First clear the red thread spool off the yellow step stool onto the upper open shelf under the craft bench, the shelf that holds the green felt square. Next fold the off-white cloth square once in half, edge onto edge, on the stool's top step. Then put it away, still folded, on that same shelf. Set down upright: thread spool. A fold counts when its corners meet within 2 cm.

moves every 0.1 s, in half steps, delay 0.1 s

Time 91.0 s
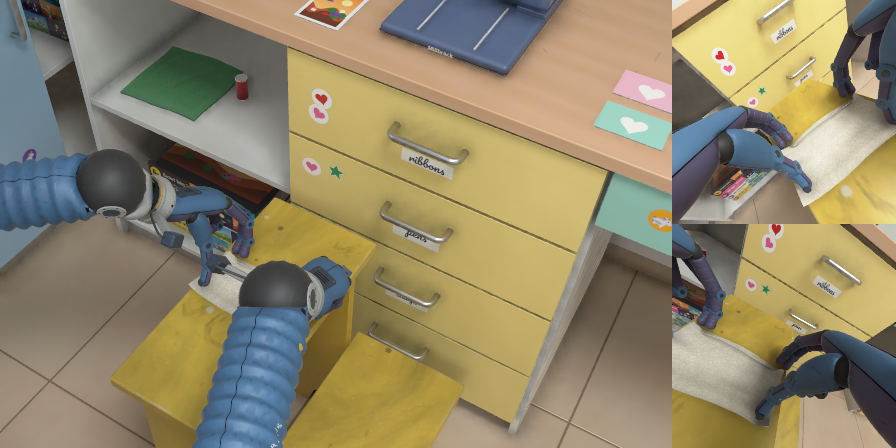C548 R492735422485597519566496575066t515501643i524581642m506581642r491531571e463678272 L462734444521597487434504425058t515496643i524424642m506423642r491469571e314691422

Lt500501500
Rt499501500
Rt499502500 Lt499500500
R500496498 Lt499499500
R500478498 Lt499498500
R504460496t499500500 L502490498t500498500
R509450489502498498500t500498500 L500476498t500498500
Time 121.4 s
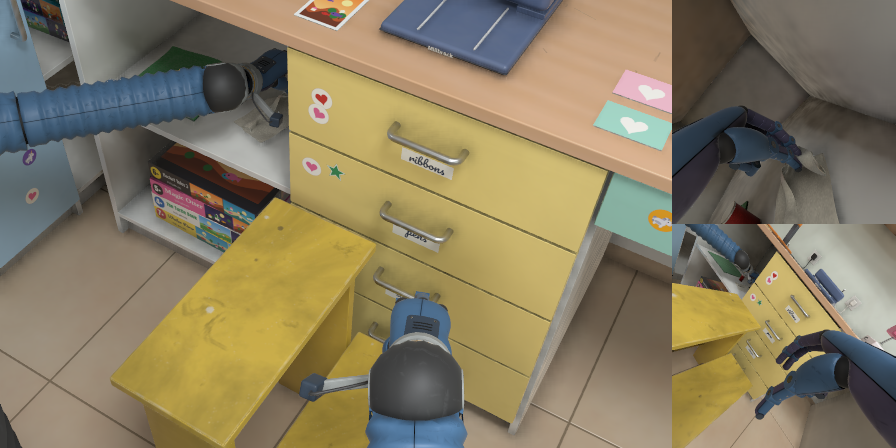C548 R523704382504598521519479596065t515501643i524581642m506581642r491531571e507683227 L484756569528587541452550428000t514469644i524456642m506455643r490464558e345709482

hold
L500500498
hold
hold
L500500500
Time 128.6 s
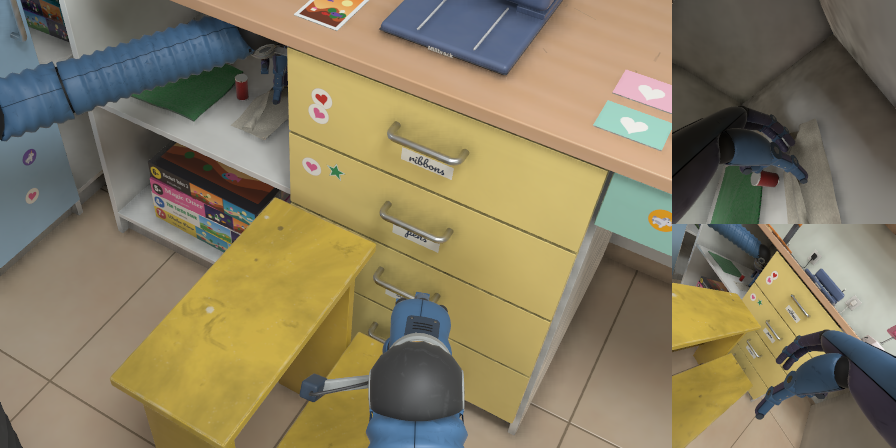C548 R523705382504598521519479596065t515501643i524581642m506581642r491531571e507684227 L477751568500600504484504401037t515485645i524433642m506433642r491468570e362705487

L487496463498534500500
L487498461498534500500
L489496463500534500500
L489498463498532498500
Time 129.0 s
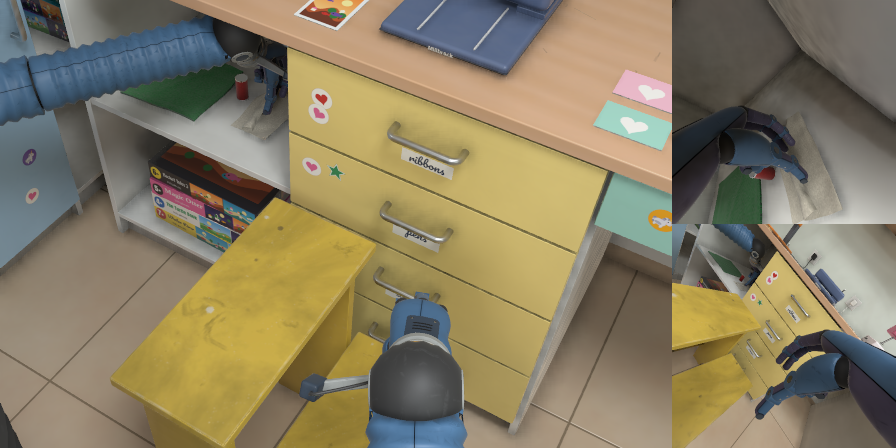C548 R523705382504598521519479596065t515501643i524581642m506581642r491531571e507684227 L475752560500600503463503407037t515485645i524433642m506433642r491468570e350701489

L492498468498528498500
L492498474500522500500
L495498486500512500500
hold
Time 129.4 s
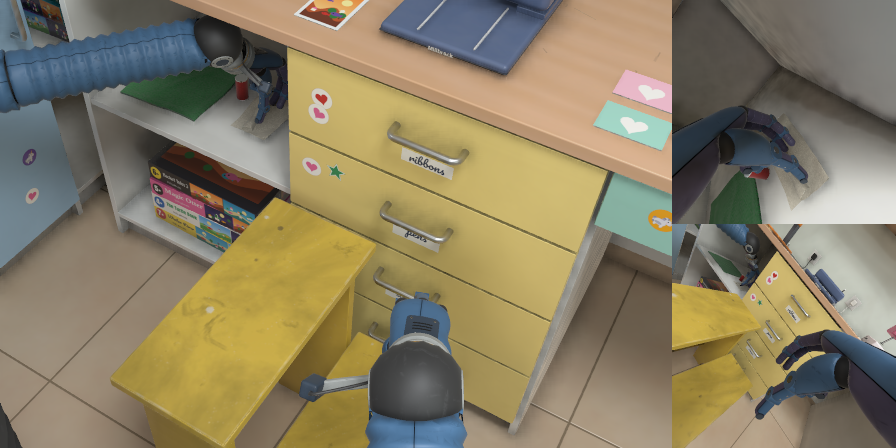C548 R523705382504598521519479596065t515501643i524581642m506581642r491531571e507684228 L472752553502600503442504419037t515485645i524433642m506433642r491468570e342698490

hold
L502498498
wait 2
Lt500499500i500502500m500502500
Lt500495500i500505500m500505500
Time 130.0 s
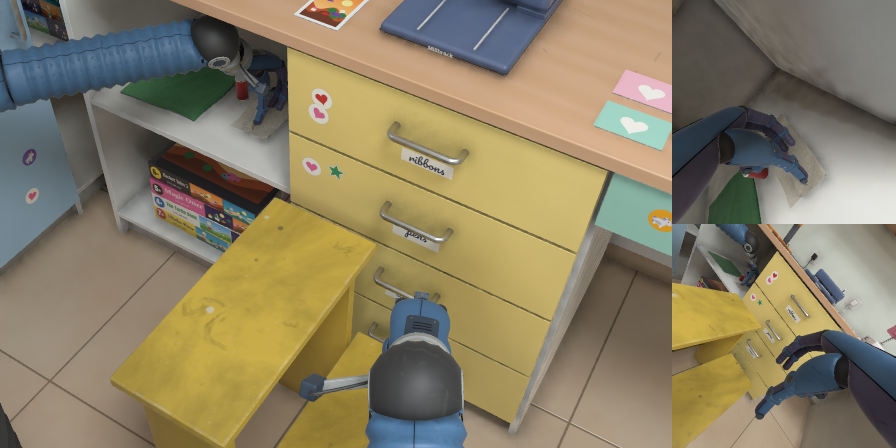C548 R523705382504598521519479596065t515501643i524581642m506581642r491531571e507684228 L472752552502600503441504419037t515485645i524433642m506433642r491468570e341697490

L500496500t500492500i500509500m500508500
Lt500489500i500505500
Lt500496500i500505500m500505500
Lt500496500i500504500m500504500
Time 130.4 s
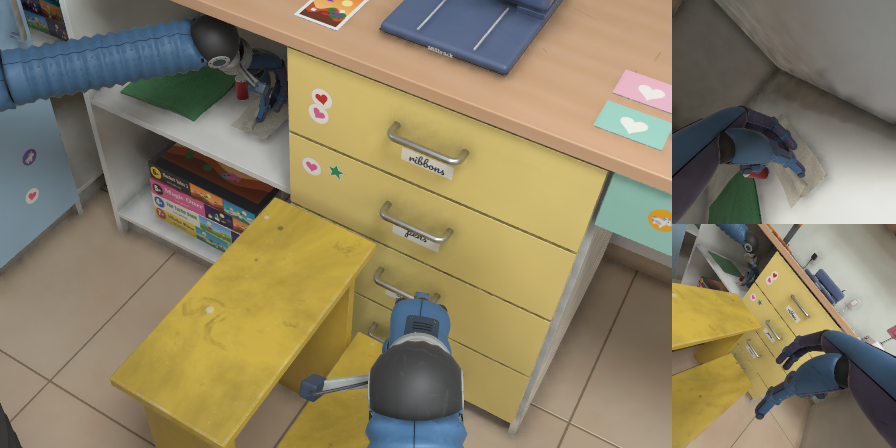C548 R523705382504598521519479596065t515501643i524581642m506581642r491531571e507684228 L472751552502600503441504419020t515475645i524440642m506441642r491468570e341697490

Li500502500m500501500
Lt500491500i499504498m500503498r500500498
Lt500499500i500501500m500501500r500500501
Lt500498500i500502500m500502500r500500501
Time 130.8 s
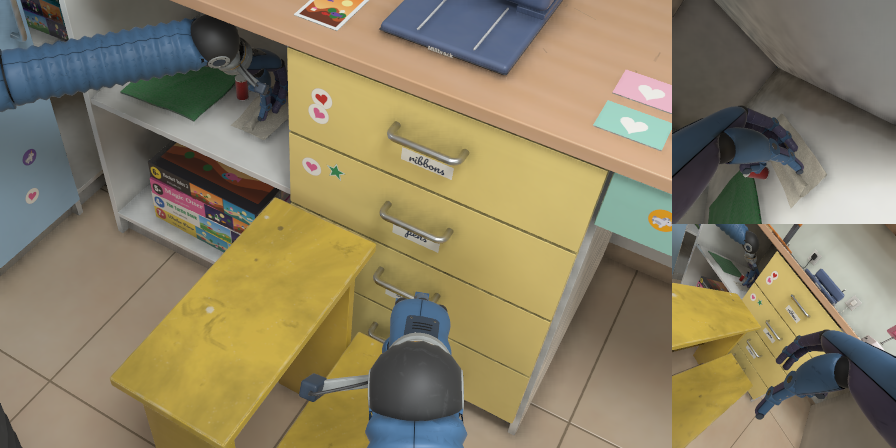C548 R523705382504598521519479596065t515501643i524581642m506581642r491531571e507684228 L472752552502600503441504419010t515470645i523445641m506444641r491468569e341697490

L502498498t500492500i499505499m500505499r500499498
L502506494498498502500t500502499i500500501m500500501r500500499
L501514490494496504500i500498501r500500501
L501516488494496504500m500497501
L499516490494496504500t500502500r500500501
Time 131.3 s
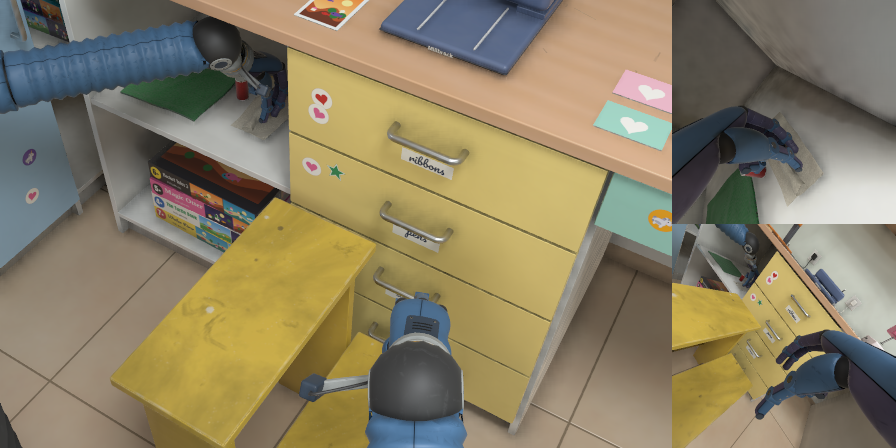C548 R523705382504598521519479596065t515501643i524581642m506581642r491531571e507684228 L472753551501600501442501419010t515471644i523446642m506445642r491468570e342698489

L492514499496494502500
L482508507498492500500
L477504512500490500500
L475500514500490502500
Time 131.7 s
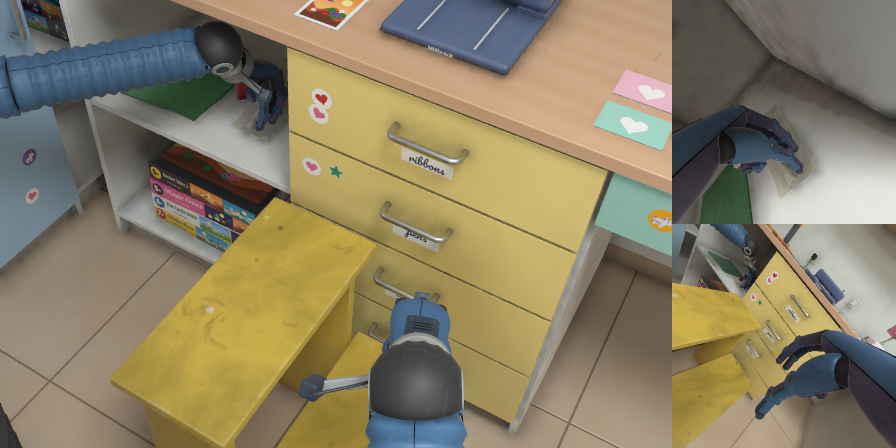C548 R523705382504598521519479596065t515501643i524581642m506581642r491531571e507684228 L470757551499600498446498416012t515472644i523445643m506444642r491468571e342699488

L473498516500492502500
L473498516500492500500
L473498514500490500500
L475498514502490500500
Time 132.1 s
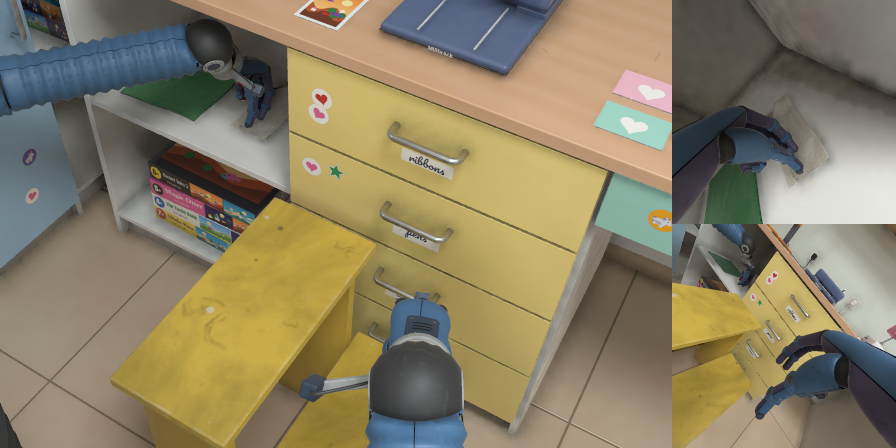C548 R523705382504598521519479596065t515501643i524581642m506581642r491531571e507684228 L465757554499600498451497413012t515472644i523445643m506444642r491468571e339699488

L477496514502492500500
L477498514500494502500
L485498509500496502500
hold
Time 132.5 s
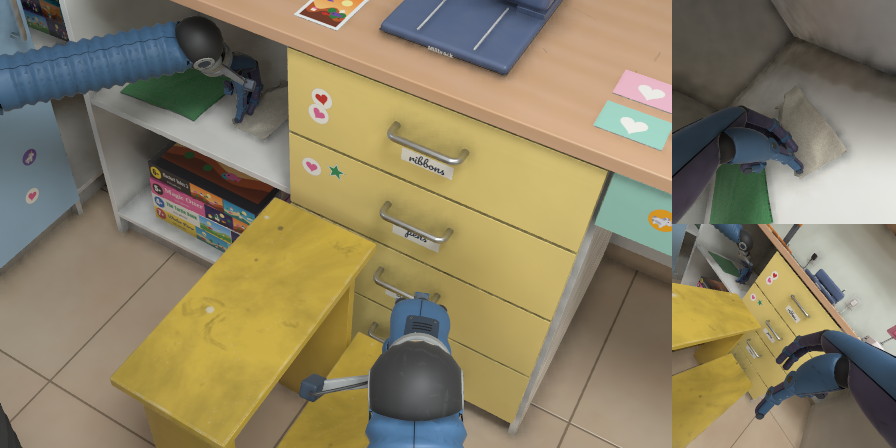C548 R523705382504598521519479596065t515501643i524581642m506581642r491531571e507684228 L459757557499600498457498410012t515472644i523445643m506444642r491468571e336699487

hold
L502496498
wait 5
L502498500
hold
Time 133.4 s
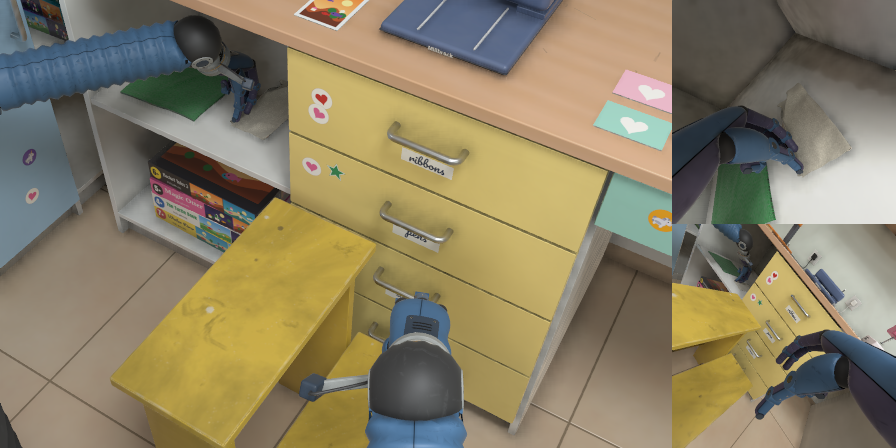C548 R523705382504598521519479596065t515501643i524581642m506581642r491531571e507684228 L458757558499600498457498410012t515472644i523445643m506444642r491468571e336699487

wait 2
L502498498
L502500498
L500502498
L500502500
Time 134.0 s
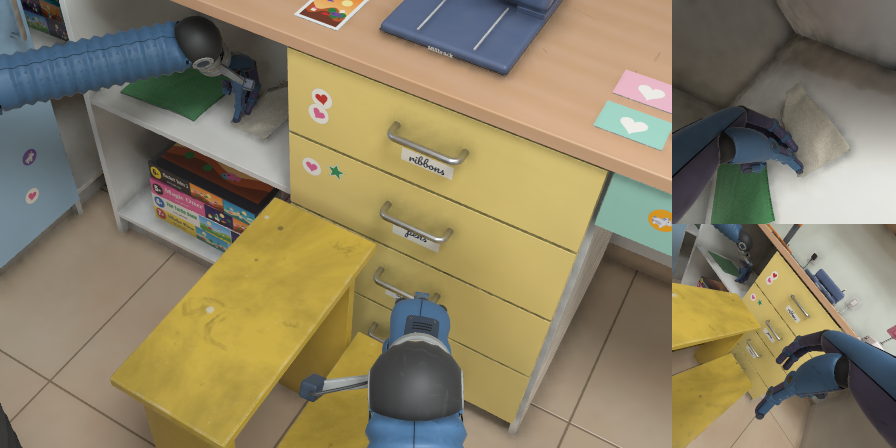C548 R523705382504598521519479596065t515501643i524581642m506581642r491531571e507684228 L459757558499600498457498410012t515472644i523445643m506444642r491468571e336699487

L500502500
L502502498
hold
hold
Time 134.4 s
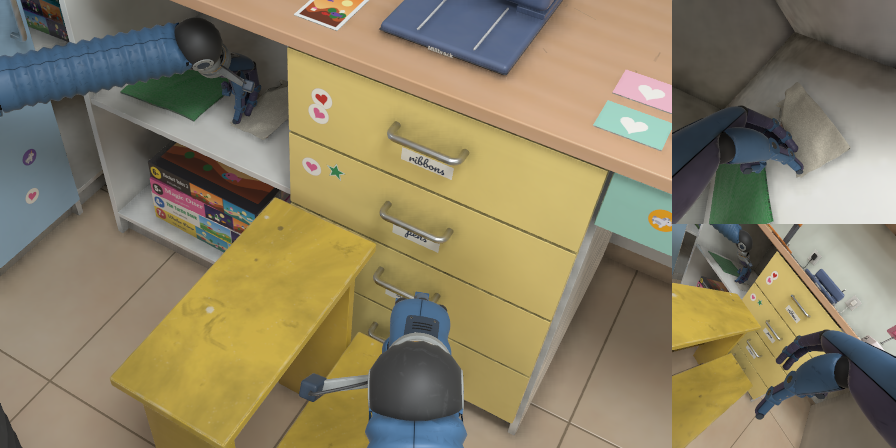C548 R523705382504598521519479596065t515501643i524581642m506581642r491531571e507684228 L459758558499600498457498410013t515472644i523445643m506444642r491468571e336700487

hold
hold
hold
L500502500
hold
L500502498
hold
hold
hold
hold
hold
hold
hold
hold
Lt501501500
hold
hold
hold
hold
hold
hold
hold
hold
hold
hold
hold
Lt500502500
hold
hold
hold
Lt500501500
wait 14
L504486498
L510478493498504500500
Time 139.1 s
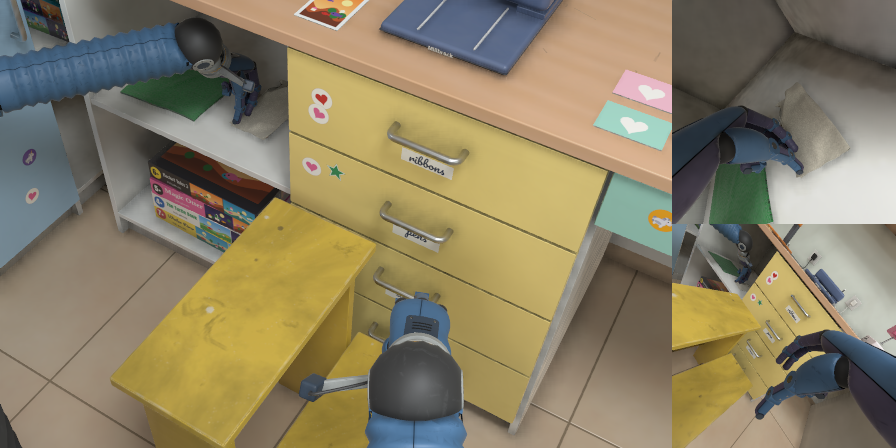C548 R523705382504598521519479596065t515501643i524581642m506581642r491531571e507684228 L459758558499600498457498410013t515473644i523445643m506444642r491468571e336700487

R502498498 L525480488498510500500
L535492486496516502500t500499500
L539500485496518502500
L535504486496516502500
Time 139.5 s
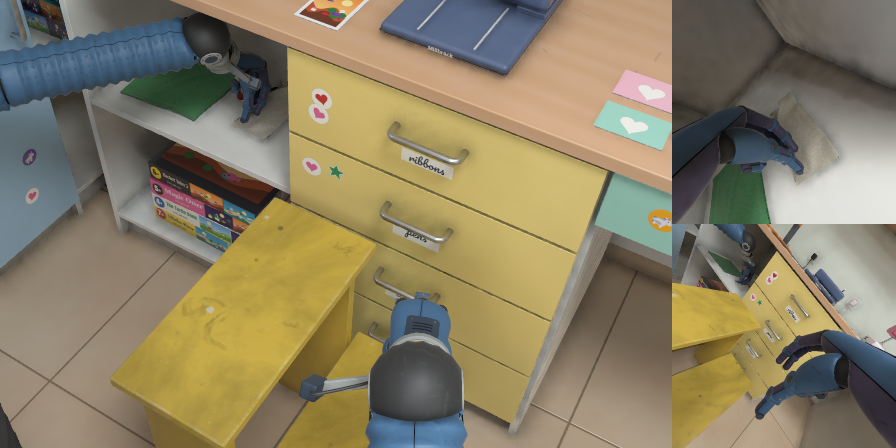C548 R523704381504598521519479596065t515501643i524581642m506581642r491531571e507684227 L464756555498600496450495414013t515473644i523445643m506444642r491468571e339698489

L527510486498510502500
L517514491500506500500
L510510493
hold
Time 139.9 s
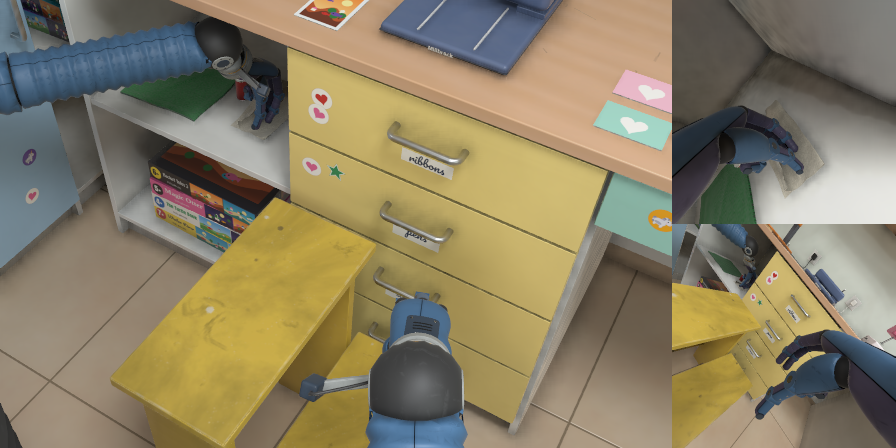C548 R523705382504598521519479596065t515501643i524581642m506581642r491531571e507684228 L469758553496600495444494417013t515472644i523445642m506444642r491468571e343699489

hold
hold
hold
Li501500500
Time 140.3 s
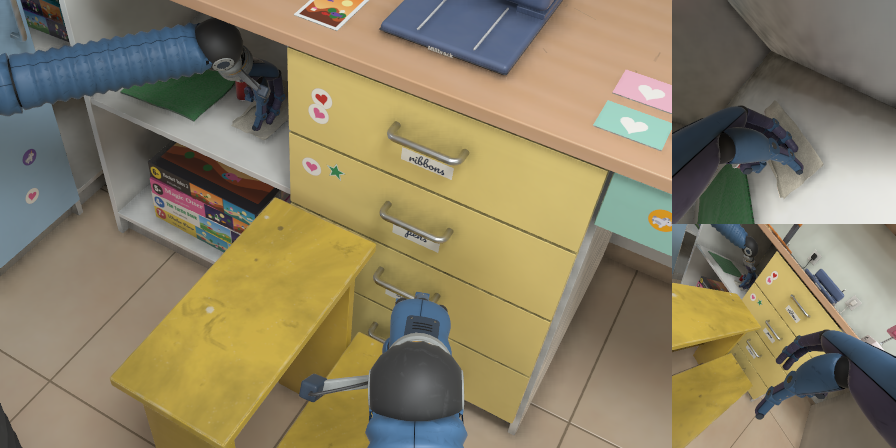C548 R523704381504598521519479596065t515501643i524581642m506581642r491531571e507684227 L469758553497600495444494417013t514472644i524445642m506444642r491468571e344699489

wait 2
L501500492
L501500484t501500500i500499500
L499500480
L499502478
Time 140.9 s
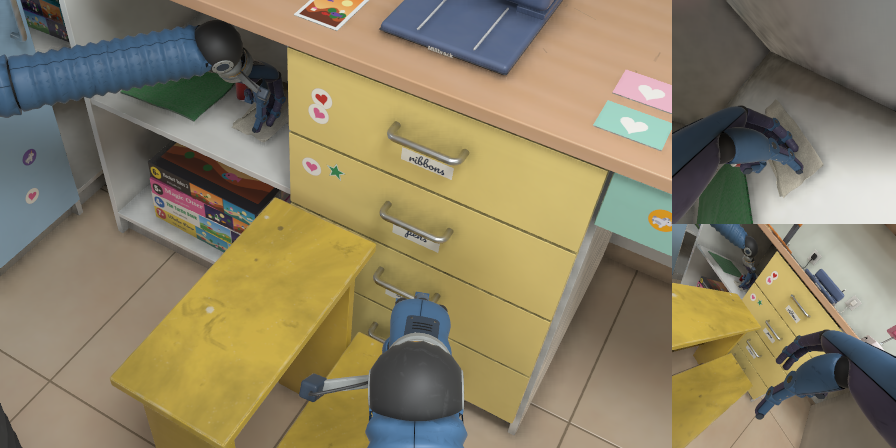C548 R523704381504598521519479596065t515501643i524581642m506581642r491531571e507684227 L469758551497600495444494417012t515472644i524445642m506444642r491468571e343699489

L501502478
L501502478
L499502478t500501500i499500500
L499502478t500502500
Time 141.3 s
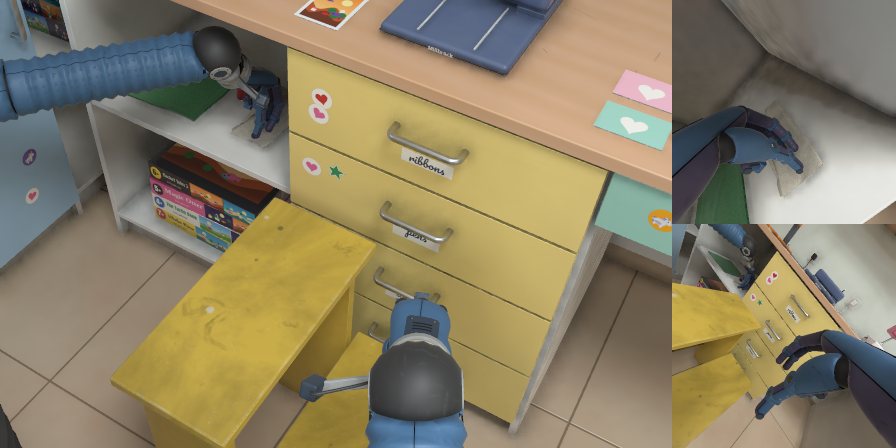C548 R523704381504598521519479596065t515501643i524581642m506581642r491531571e507684227 L469759547497600495444494417012t515472644i524444642m506444642r491468571e342700488

L499502478
L499502478
L499502478
L501502478
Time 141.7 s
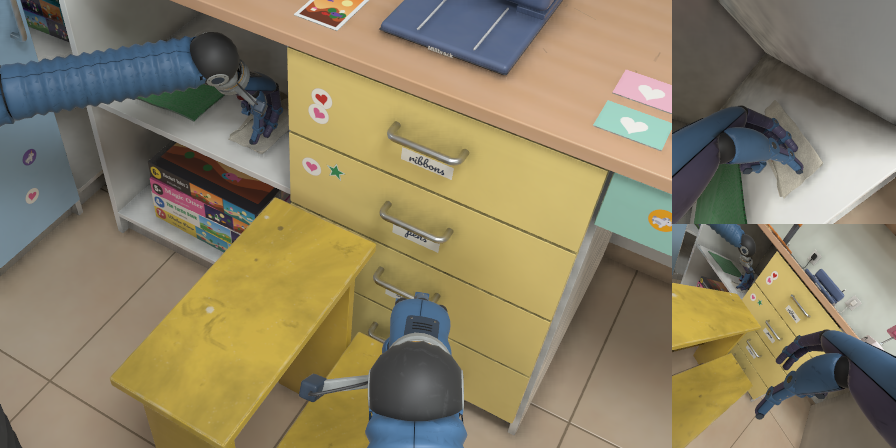C548 R523704381504598521519479596065t515501643i524581642m506581642r491531571e507684228 L468759543497600495444494417013t515472644i523444642m506444642r491468571e340701487

L501502486
L500502494
Lt501502500i501501499
hold
L500496500i501500500
L500486500
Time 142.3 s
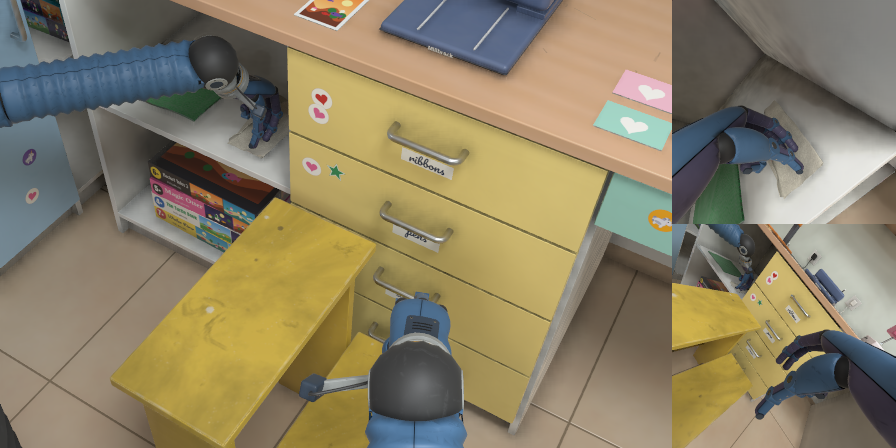C548 R523704381504598521519479596065t515501643i524581642m506581642r491531571e507684228 L468759540497600495444494417012t515472644i524445641m506444642r491468571e339702486

L500474500i500499501
L494470506502492500500t499500500
L487474515502482500500t499499500
L480484525504472498500
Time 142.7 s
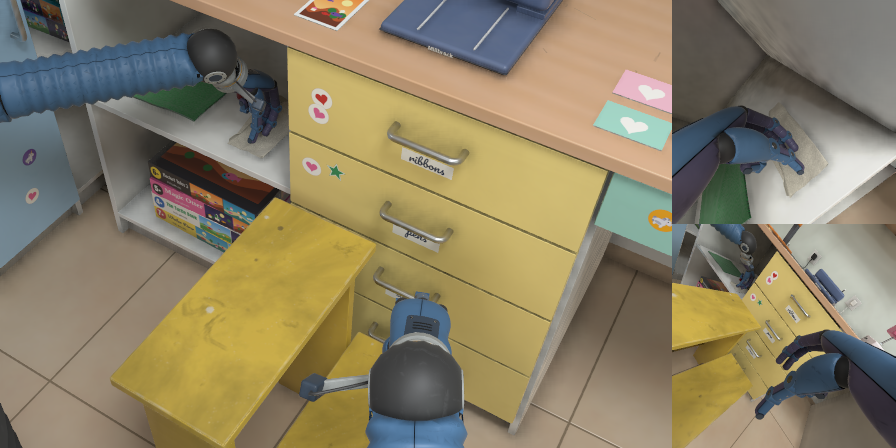C548 R523704381504598521519479596065t515501643i524581642m506581642r491531571e507684227 L468755541497600496446495416014t515473644i524444642m506444642r491468571e339700487

L476490534508466497500
L474496536508464497500
L474494536508464497500
L478494530506468500500
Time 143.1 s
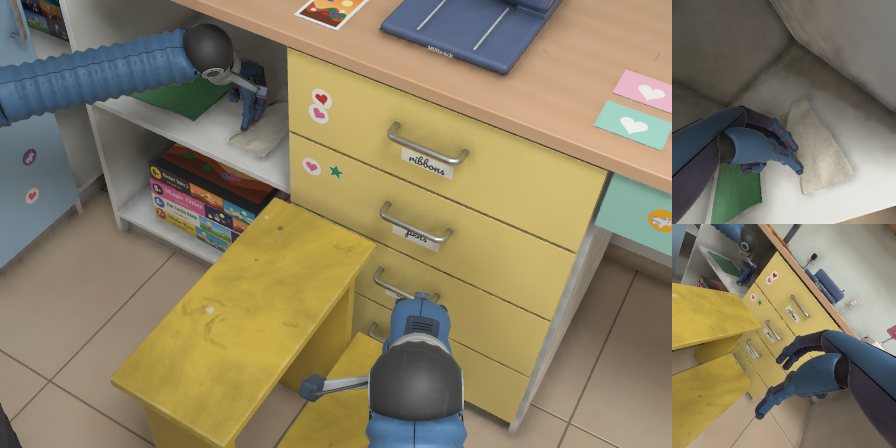C548 R523704381504598521519479596065t515501643i524581642m506581642r491531571e507684227 L463753548500600499467499406013t515473644i524444642m506444642r491468571e338704485

L483496521506476500500
L491498513504486500500
hold
hold
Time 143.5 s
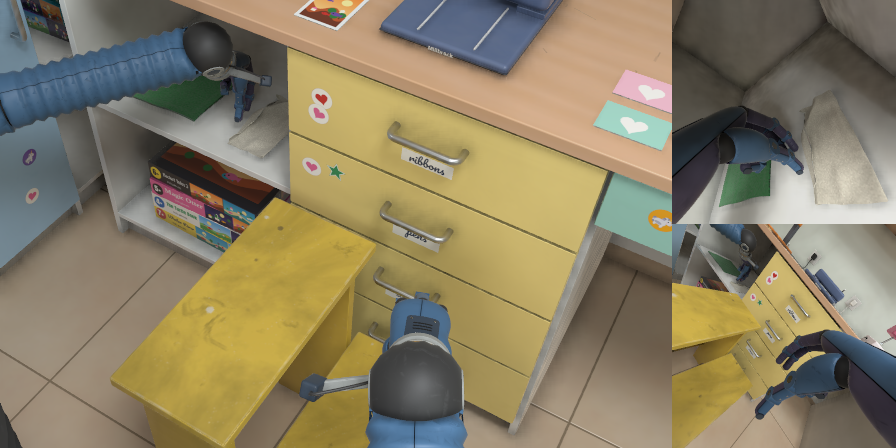C548 R523704381504598521519479596065t515501643i524581642m506581642r491531571e507684227 L459752553501600502484503401013t515473644i524444642m506444642r491468571e340706483

hold
L515496509498496502500t500503500i500497500m500497500
L531496520498490502500t500504500m500496500e549500511
L542496529496486500500
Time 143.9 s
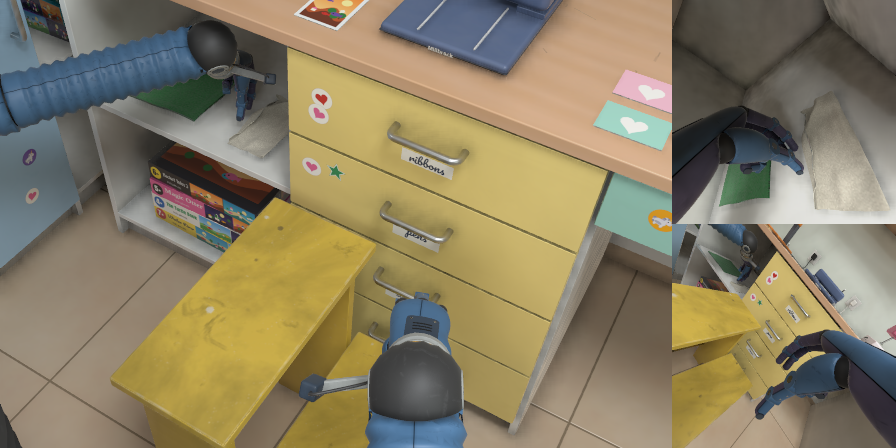C548 R523704381504598521519479596065t515501643i524581642m506581642r491531571e507684227 L461752555500600502487502401016t515474644i524443642m506443642r491468571e342706483

L544498533496484500500
L544500533496484500500
L540500529496486502500
L534502530494486500500
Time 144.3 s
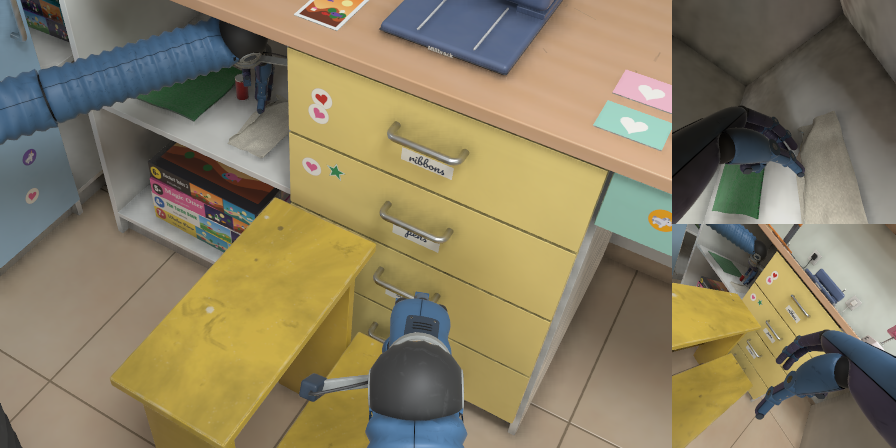C548 R523705382504598521519479596065t515501643i524581642m506581642r491531571e507684228 L470753562500600498498498400020t515476644i524441642m506440642r491468571e356707485

L528502530494488500500
L524504526494490500500
L520502523496492498500
L511500513498494498500
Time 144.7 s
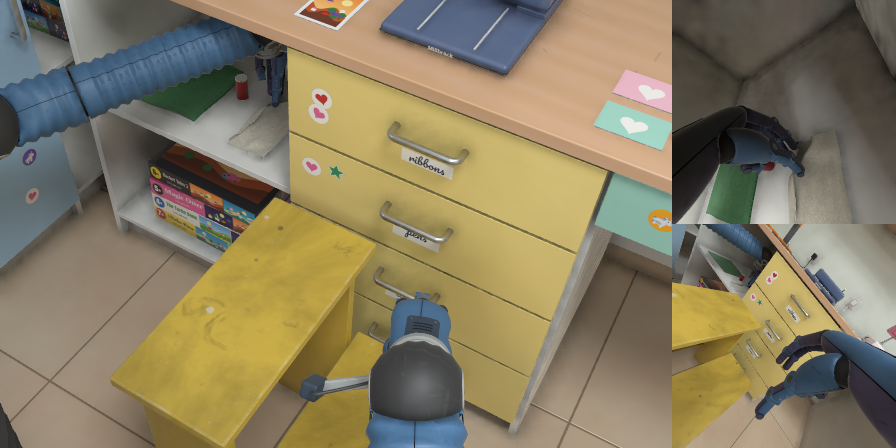C548 R523705381504598521519479596065t515501643i524581642m506581642r491531571e507684227 L476754568500600493507493400020t515476644i524441642m506440642r491468571e369707485

L504496504500498500500
hold
L500496498
hold
hold
